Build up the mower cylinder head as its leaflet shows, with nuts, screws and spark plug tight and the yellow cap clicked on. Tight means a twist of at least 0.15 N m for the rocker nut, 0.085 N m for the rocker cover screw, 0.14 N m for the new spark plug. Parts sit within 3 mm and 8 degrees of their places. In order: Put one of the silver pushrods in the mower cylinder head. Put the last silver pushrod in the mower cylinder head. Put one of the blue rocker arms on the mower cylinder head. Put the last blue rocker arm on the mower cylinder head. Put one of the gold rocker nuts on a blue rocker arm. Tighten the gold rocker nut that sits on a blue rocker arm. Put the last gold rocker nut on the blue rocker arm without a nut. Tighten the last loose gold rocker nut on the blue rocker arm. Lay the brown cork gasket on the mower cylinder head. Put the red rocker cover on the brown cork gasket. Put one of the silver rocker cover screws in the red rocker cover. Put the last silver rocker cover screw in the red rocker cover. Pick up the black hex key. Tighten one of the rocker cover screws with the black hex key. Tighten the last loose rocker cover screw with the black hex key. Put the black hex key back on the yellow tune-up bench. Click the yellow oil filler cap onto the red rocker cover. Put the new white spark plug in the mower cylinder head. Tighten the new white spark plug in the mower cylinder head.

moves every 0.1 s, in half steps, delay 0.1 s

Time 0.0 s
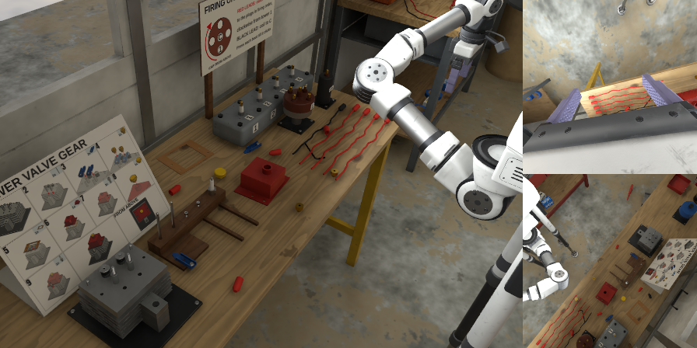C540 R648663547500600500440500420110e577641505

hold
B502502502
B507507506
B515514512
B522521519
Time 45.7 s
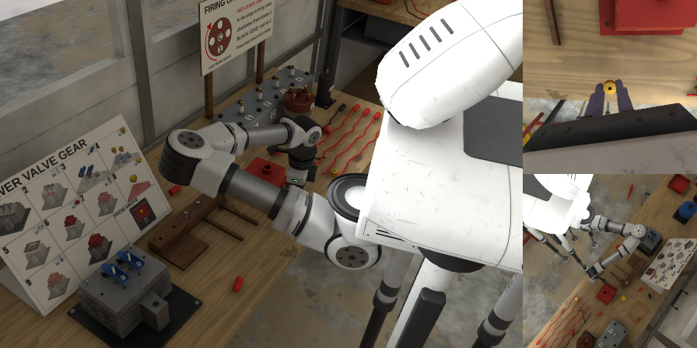C540 R534724487500600500522500598021e470644425

R422464433498450500500e490480371
R422470433498450500500e498488370
R420472433498450500500e500518370
R418470433500448502500e508522370
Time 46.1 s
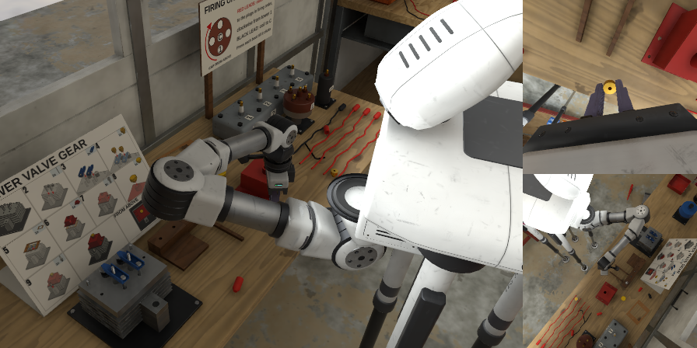C540 R516717473501600500484500599021e469644396

R418468433500448502500e524504375
R420468435498450500500
R420472437498450500500
R420476437498448500500
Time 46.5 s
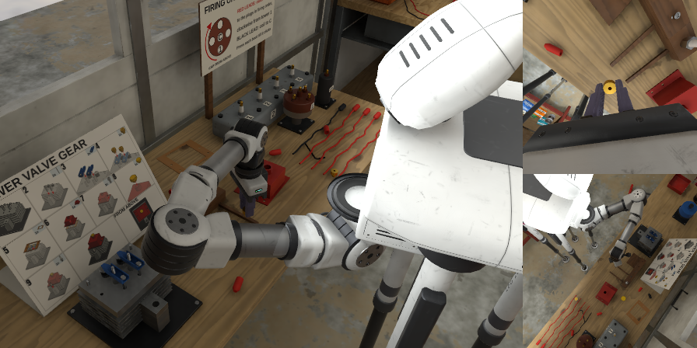C540 R499710458501600500448500585021e476643371

R420474435500448500500
R420470433500450500500
R420470433500450502500e550494433
R420472435498448502500e543496449
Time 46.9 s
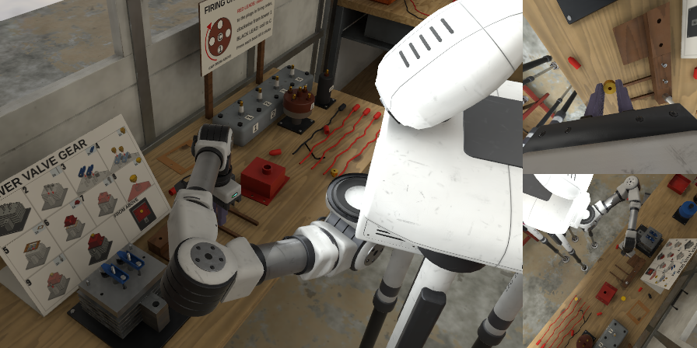C540 R481704444501600500419500559021e488642353

R420472437498450500500
R420472435500450500500
R420470435500448502500
R420470435498448502500
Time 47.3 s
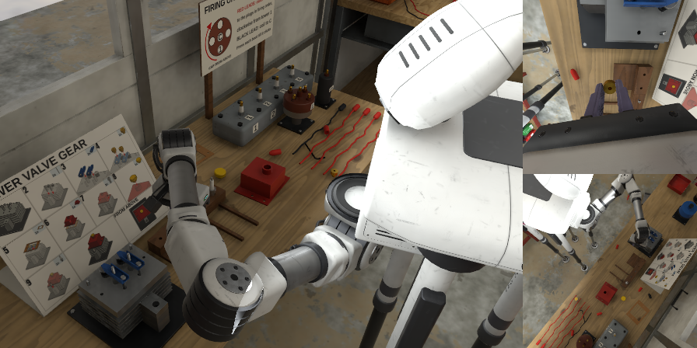C540 R464698430501600501403500524021e496640345

R420472435498450500500
R418474433500450500500
R418474433500450502500
R424476437500452502500e504494500
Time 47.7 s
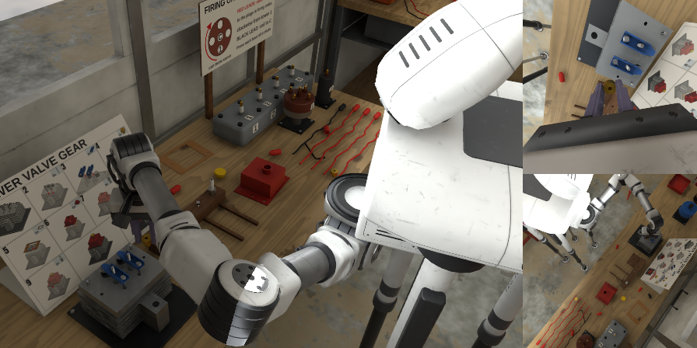C540 R446692415501600501401501486021e501636343

R437492446500458500500
R450512459498468500500
R469524478498484502500
R488526493500494502500
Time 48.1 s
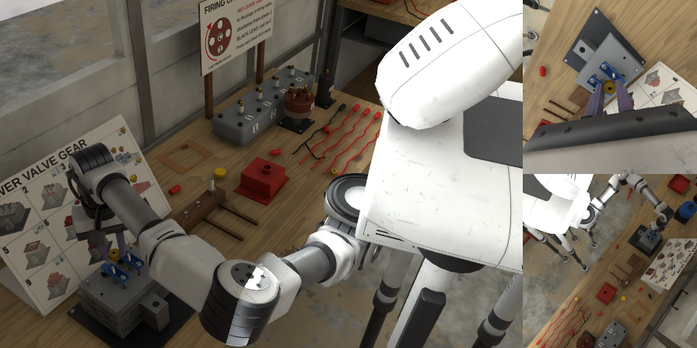C540 R435694406500600500407500463021e500637343

R498516500
R500506500
hold
hold
hold
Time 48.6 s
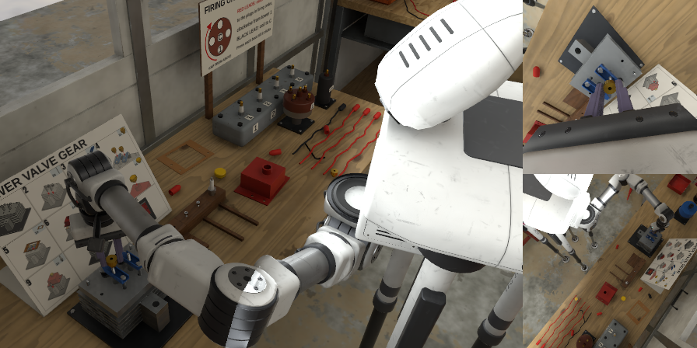C540 R435695406500600500407500462021e500638343

R498502500
R496506500
R498508500
R500510500
R500510500
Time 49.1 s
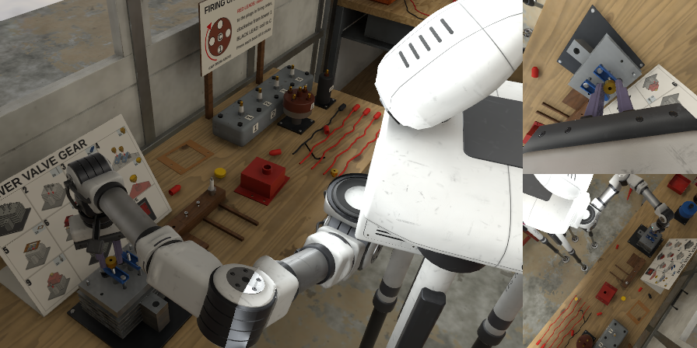C540 R434697406500600500407500462021e499639342

R500510500
R500510500
R500510500
R500510500
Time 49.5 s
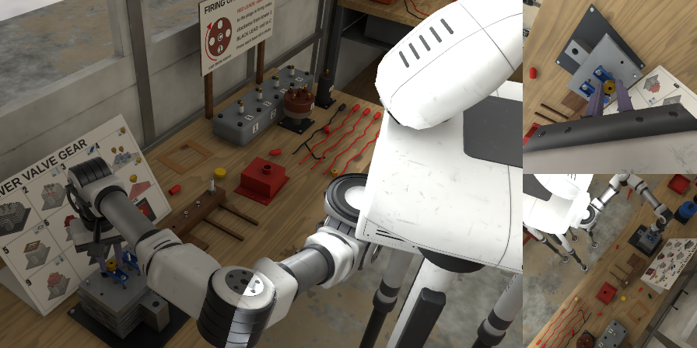C540 R434699406500600500407500462021e499640342

R500510500
R498510500
R500500500
hold
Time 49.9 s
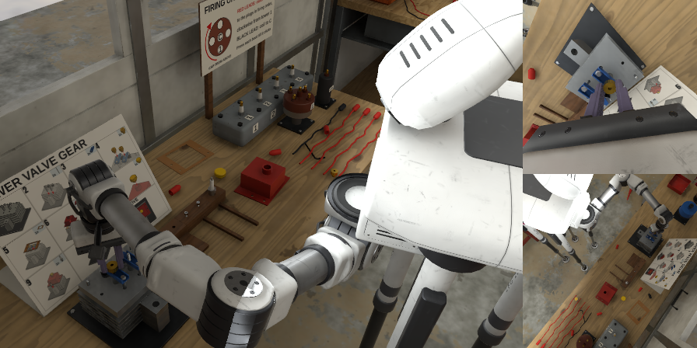C540 R434700406500600500407500462021e499640342

hold
hold
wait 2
R498500500500548500500
R498500500500598500500
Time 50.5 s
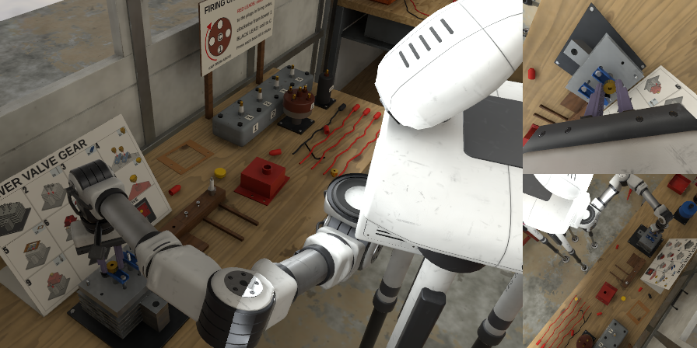C540 R434700406500600500406500466021e499641342

R498500500500616500500
R498500500500616500500
R498500500500616500500
R498500500500616500500
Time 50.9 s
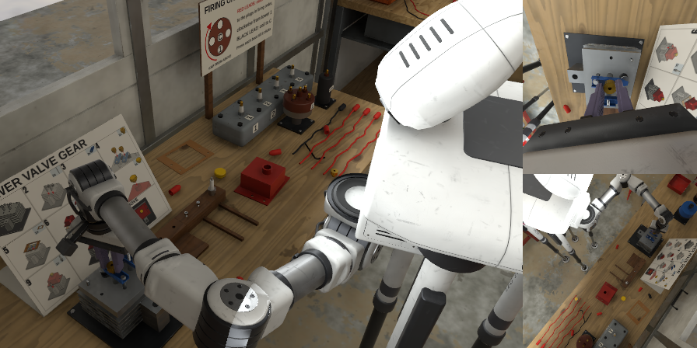C540 R434700406500600500413500549021e497647341

R498500500500616500500e490534497
R498500500500616500500
R498500500500616500500
R498500500500616500500
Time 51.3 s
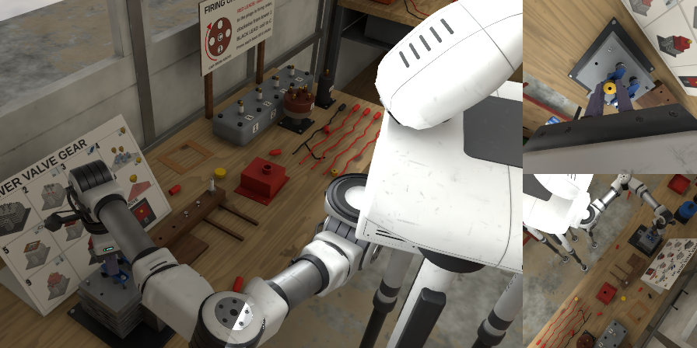C540 R435700406500600500481500598021e495654340

R498500500500616500500
R498500500500616500500
R498500500500616500500e500500500
R498500498500616500500e502490500
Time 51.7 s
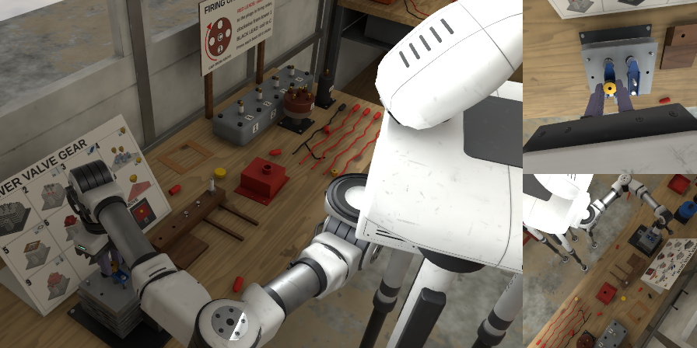C540 R435700406500600500563500578021e495656340

R498500498500616500500
R498500498500616500500
R498500498500616500500e500502500
R496500498500616500500e504486500
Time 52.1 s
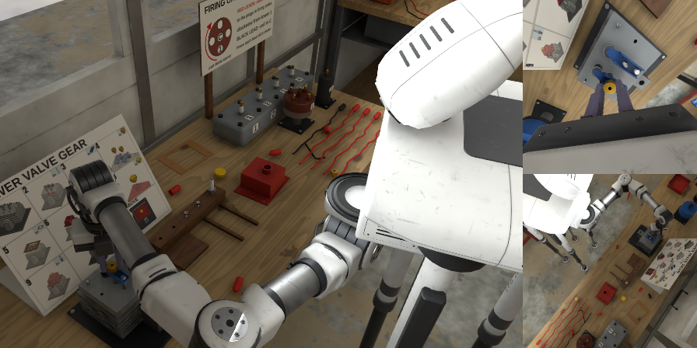C540 R435700405500600500600500502021e495657340

R496500498500616500500
R496500498500616500500
R498500498500616500500e500500500
R496500498500616500500e504482500
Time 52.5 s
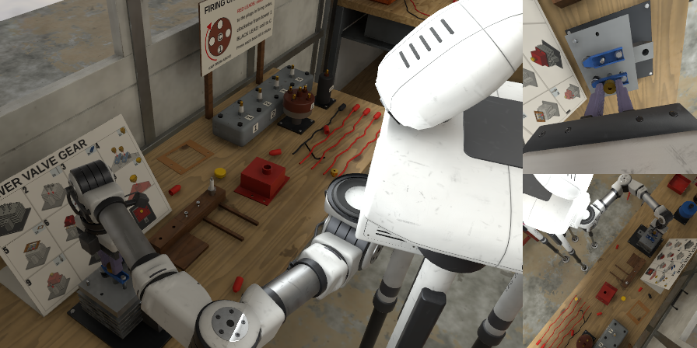C540 R434701405500600500565500424021e495657340

R496500498500616500500
R496500498500616502500
R496500498500616502500
R496500498500608500500
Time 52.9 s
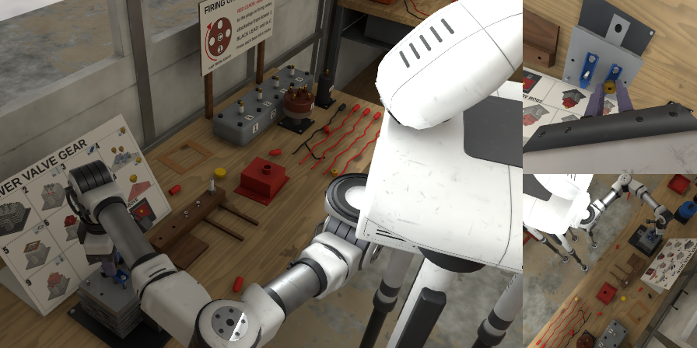C540 R434701406500600500484500401021e494658340

R496500498500568500500
R496500498500524502500
R496500498500504502500
hold
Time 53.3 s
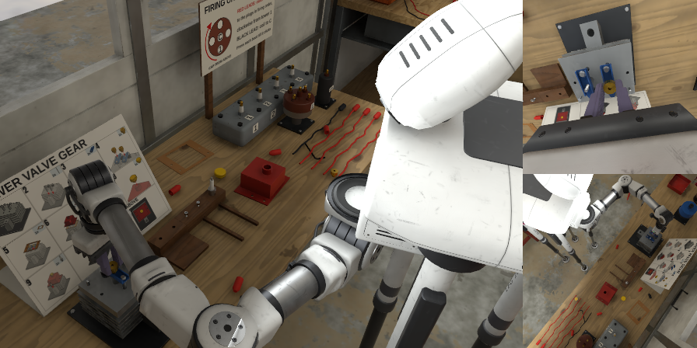C540 R434701406501600500445501416021e494660340

hold
R500500500500500500500
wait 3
R500500500500500500514
R500500500500500500509
hold
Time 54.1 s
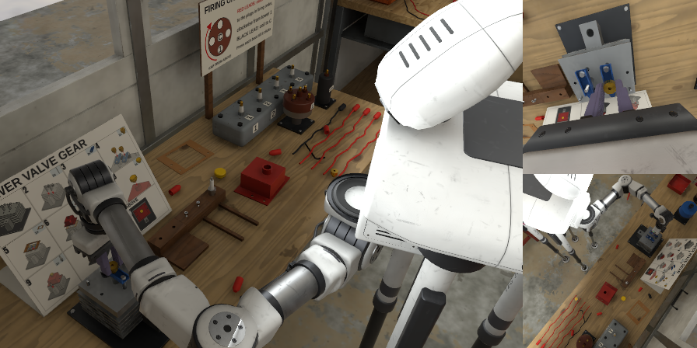C540 R434701406501600500445500417021e494659340

hold
R500500500500496500500
R498500500500458500500
R498500500500414502500
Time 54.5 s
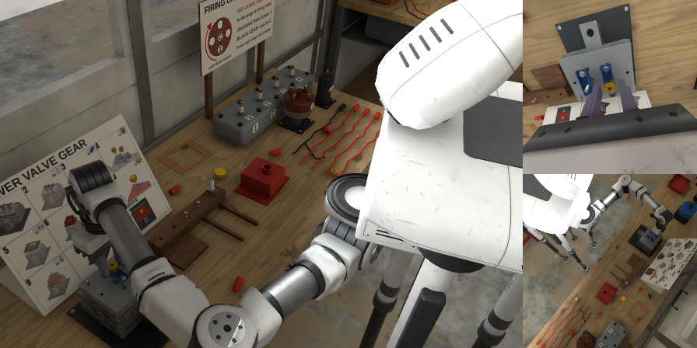C540 R434701406501600500449500414030e494659340

R498500498500390502500
R498500500500386500500
R500500500500384500500
R500500500500384500500
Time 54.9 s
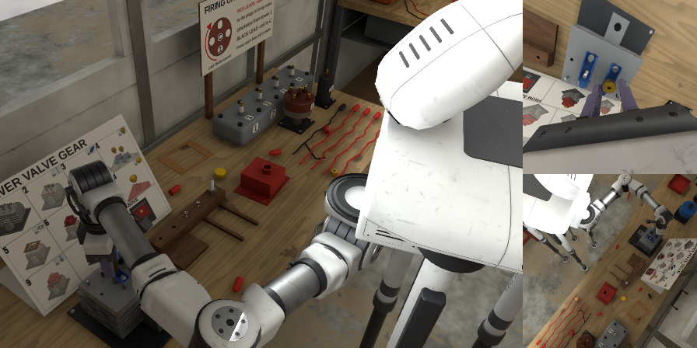C540 R434701405500600500527500404030e495655340

R500500500500384500500
R500500500502384500500
R500500500502384500500
R500498500500386500500
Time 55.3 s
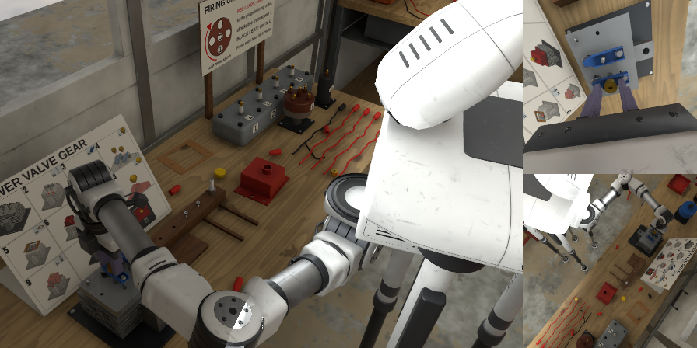C540 R434701405500600500595500469030e496650341

R500498500500386500500
R500500500500384500500
R500500500500384500500
R500500500500384500500
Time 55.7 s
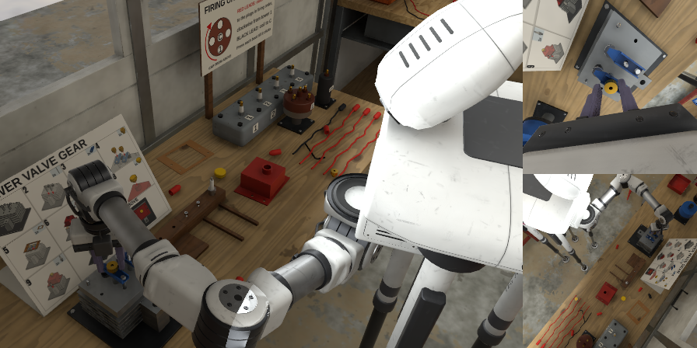C540 R434701406500600500585500552030e498644342

R500500500500384500500e502492502
R500500500500384500500e500502500
R500500500500386500500e502496500
R500500498500386500500e500502498
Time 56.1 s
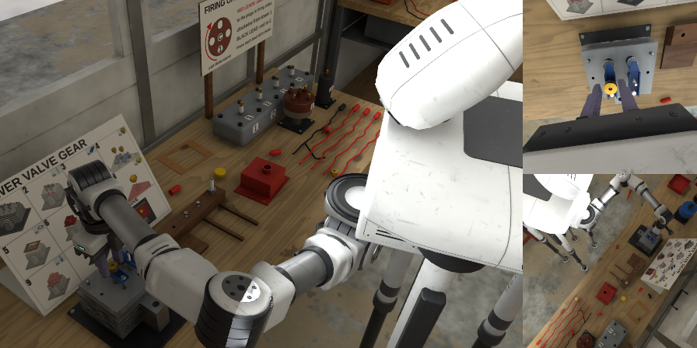C540 R434701406500600500516500599030e498642342

R500500500500384500500e500498500
R500500500500384500500e498508498
R500500500498384500500e498504500
R502502500500384500500
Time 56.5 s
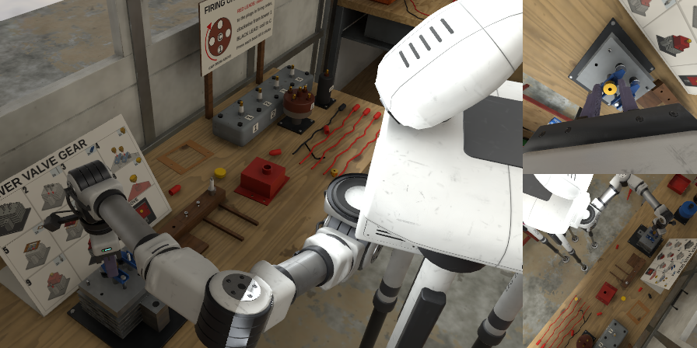C540 R434700406500600500443500582030e498643342

R500500502500384500500e500500500
R500498500500386500500
R500500500500386500500e504484504
R502500498500388500500
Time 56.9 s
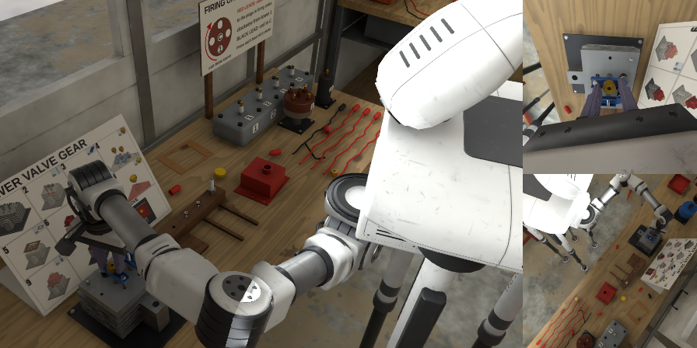C540 R434701406500600500401500510030e499640342

R500500500500422500500
hold
R500500502500494500500
R500500500
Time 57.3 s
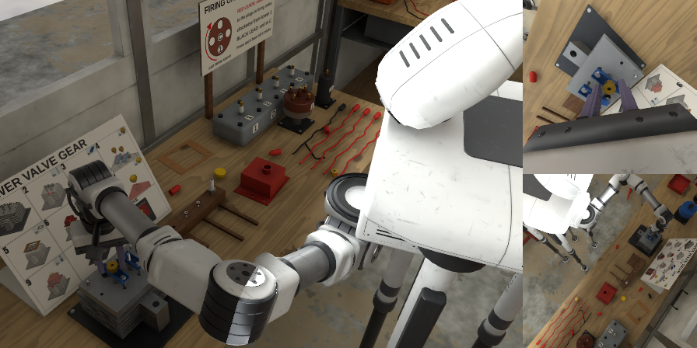C540 R434701406500600500406500465030e500637343

hold
R500500500500502500482
hold
hold
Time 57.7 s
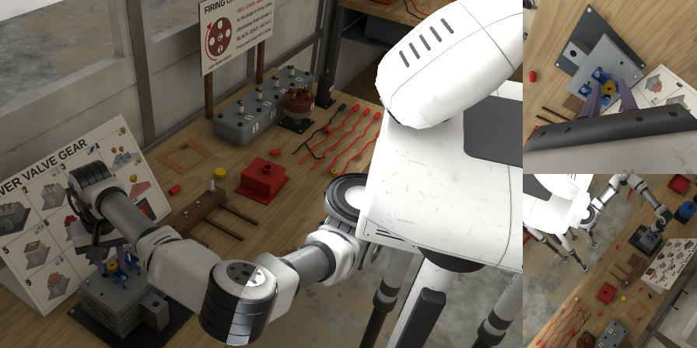C540 R434701406500600500406500466030e500637343

hold
hold
hold
R498500500500502500500
R498500500500538500500
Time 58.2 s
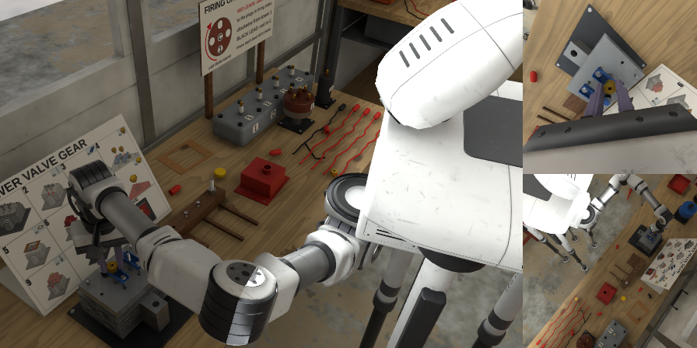C540 R434701406501600500406501466021e499637343

R498500500500584500500
R498500500500610500500
R498500500500616500500
R498500500500616500500
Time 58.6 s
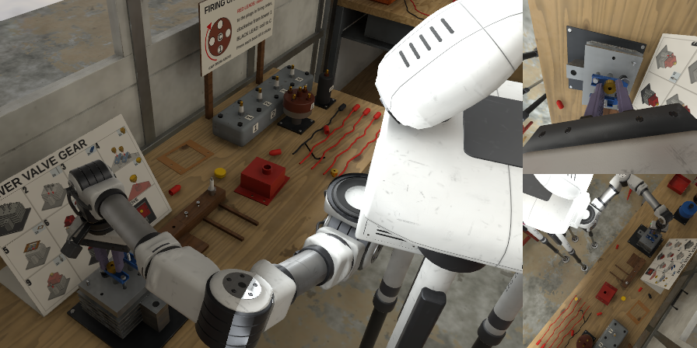C540 R434701406501600500412501547021e498643342

R498500500500616500500e493538492
R498500500500616500500
R498500500500616500500
R498500500500616500500
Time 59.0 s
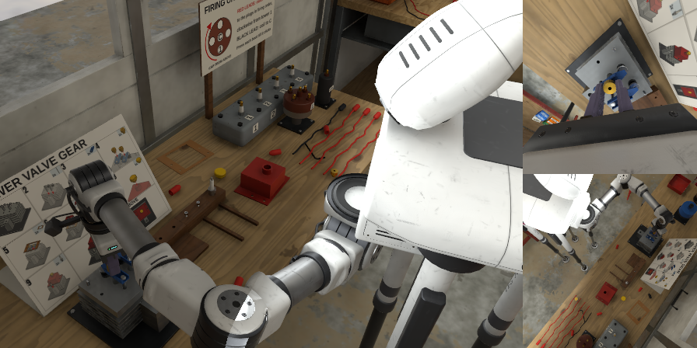C540 R435701406500600500468501595021e496650341

R498500500500616500500
R498500500500616500500
R498500500500616500500
R498500500500616500500
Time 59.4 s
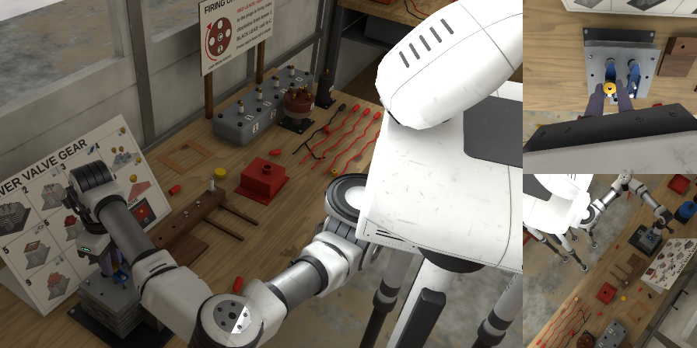C540 R435701406500600499552501586021e495654340

R498500500500616500500
R498500500502616500500e498508500
R498500500502616500500e502494500
R498500500500616500500
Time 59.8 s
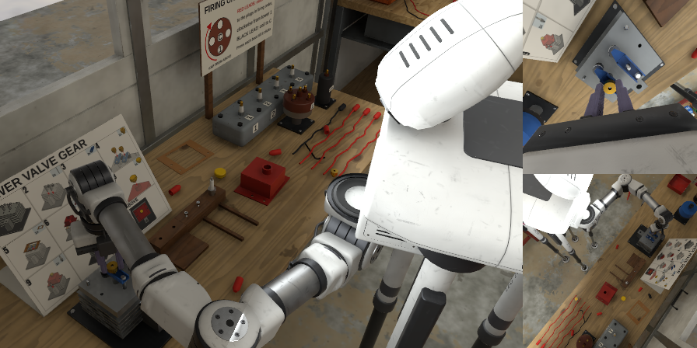C540 R435701405500600500599500516021e495656340

R498500500500616500500
R498500500500616500500e498508500
R498500500500616500500e502488500
R498500500500616500500
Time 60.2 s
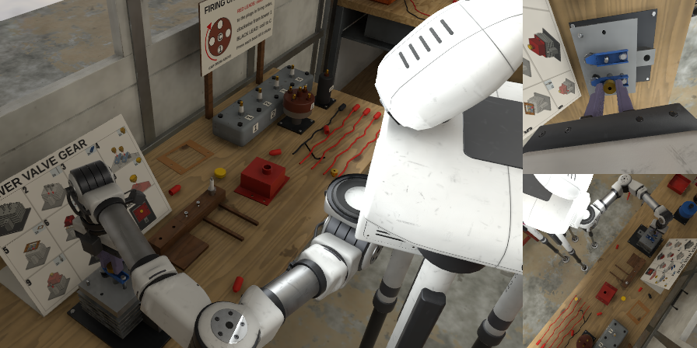C540 R434701405500600500576500435021e495657340

R498500500500616500500
R498500500500616500500e498502502
R498500500500616500500e504482500
R498498500500616502500
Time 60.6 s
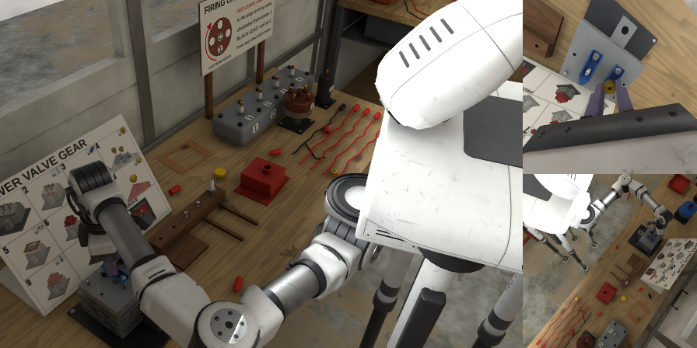C540 R434701406500600500500500400021e495656340

R498498500500612500500
R498498500500576500500
R498498500500532502500
hold
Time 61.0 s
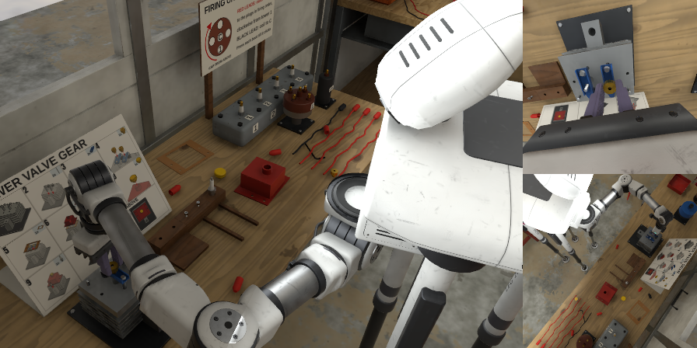C540 R434701406500600500446500416021e494658340

hold
R498498500500498500515
R498498500500498500509
hold
hold
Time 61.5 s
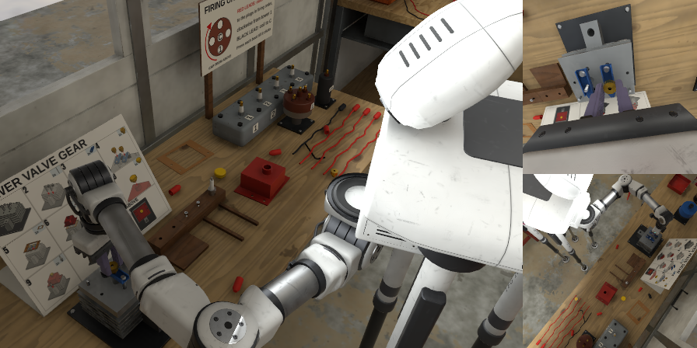C540 R434701406501600500447500416025e494658340

hold
hold
R500500500500498500500
R500500500500462500500
R500502500500416500500
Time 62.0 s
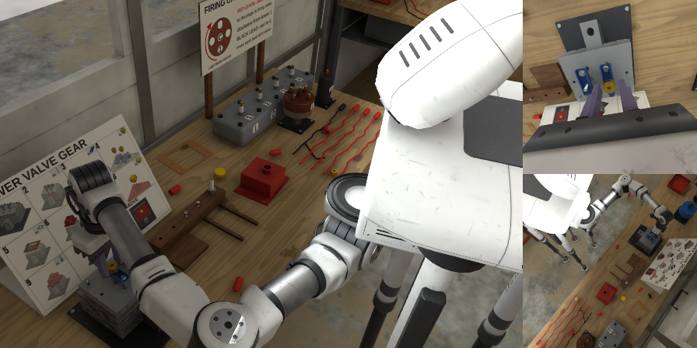C540 R434701406500600500450500413030e494657340

R500502500500390500500
R500500500500384500500
R500500500500384500500
R500498498500386500500
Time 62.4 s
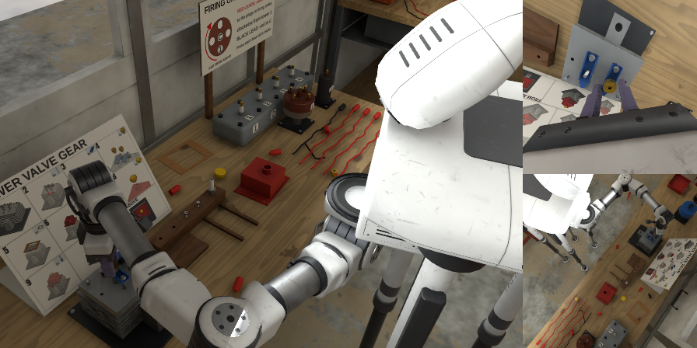C540 R434701405500600500528500404030e495653340

R500498498500386500500
R500500498500384500500
R500500500500384502500
R500500500500384500500e510466505
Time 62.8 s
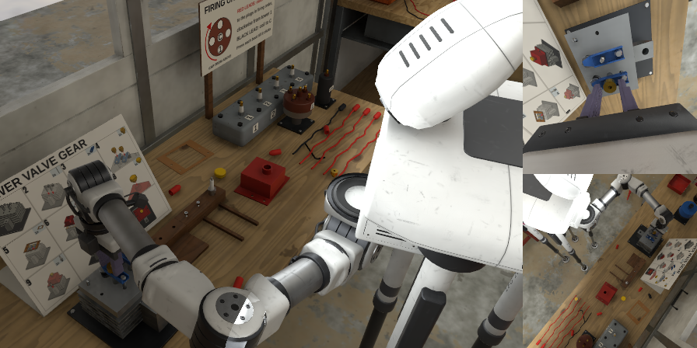C540 R434701405500600500591500459030e497647341

R500500500500386500500
R500500500500386500500
R500500500500384500500e502494500
R500500500500384500500e500504498
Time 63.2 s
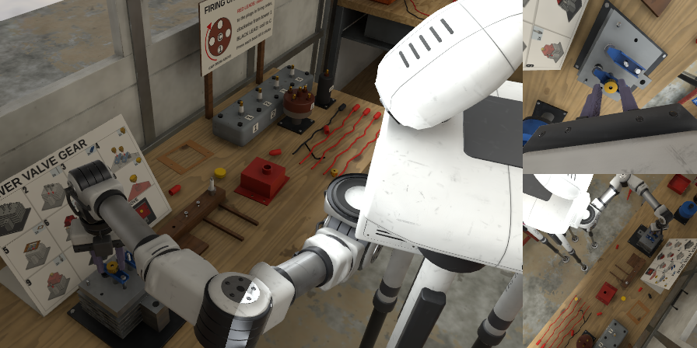C540 R434701405500600499585500552030e498642342

R500500500500386500500
R500500500500386500500e502502498
R500500500500384502500
R500502500500384500500e498506498
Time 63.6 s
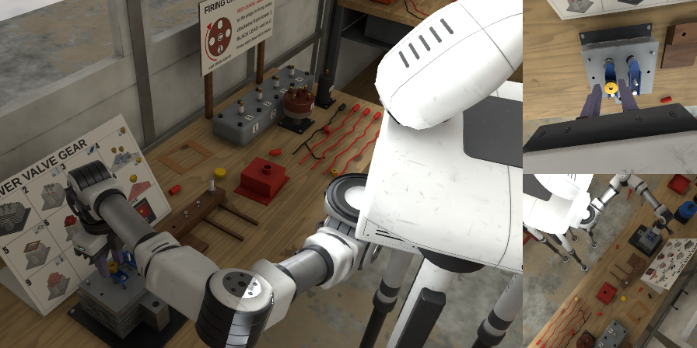C540 R434701406500600500526500597030e499642342

R500498500500384500500e498506498
R500500502500386500500
R500500500500386500500e498502502
R500500500500384500500
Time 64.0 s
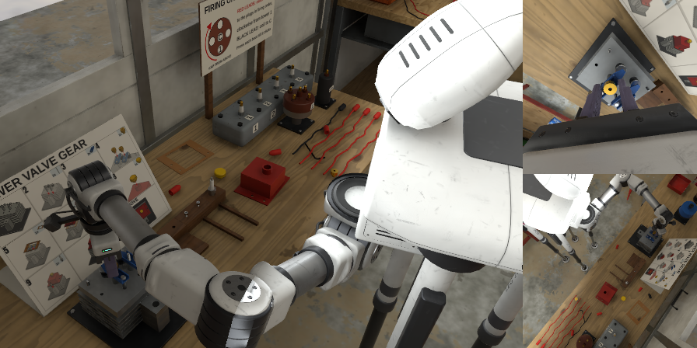C540 R434701406500600500444500583030e498642342

R500500500500384500500e498504500
R500498500500384500500e498504500
R500502500500386500500
R500502500500388500500e506476506
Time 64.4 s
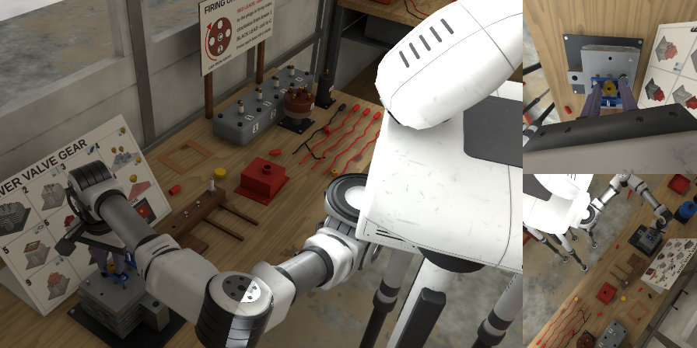C540 R434701406500600500400500499030e499641342

R500500500500424500500
R500500500500470500500
R500500500500494500500
hold
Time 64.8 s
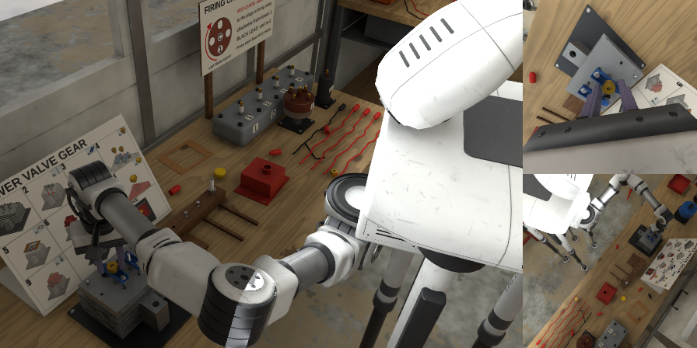C540 R434701406500600500406500466030e499638343

R502500500500500500482
hold
R500500500
hold
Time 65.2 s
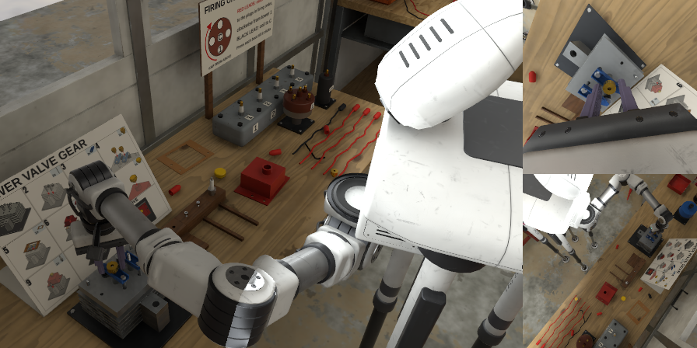C540 R434701406500600500406500466022e499638343

hold
hold
R498500500500504500500
R498500500500540500500
R498500500500584500500
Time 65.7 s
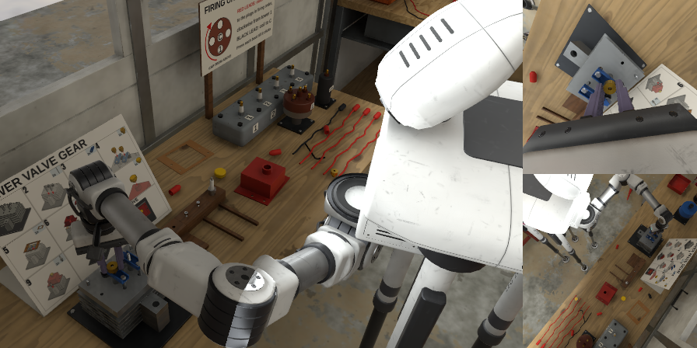C540 R434701406500600500405500470022e499639342

R498500500500608500500
R498500500500616500500
R498500500500616500500
R498500500500616500500e490536495
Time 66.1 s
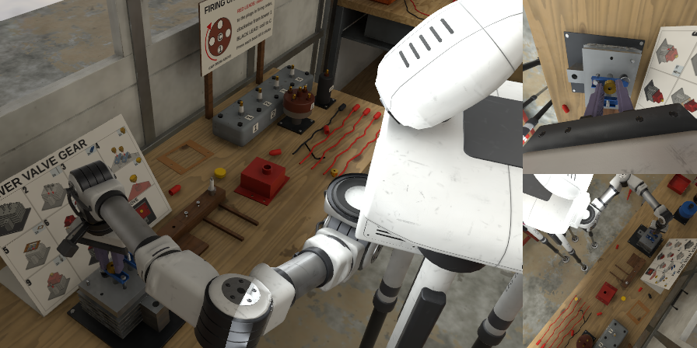C540 R434701406500600500412500548022e498645341

R498500500500616500500
R498500500500616500500
R498500500500614500500
R498500500500614500500
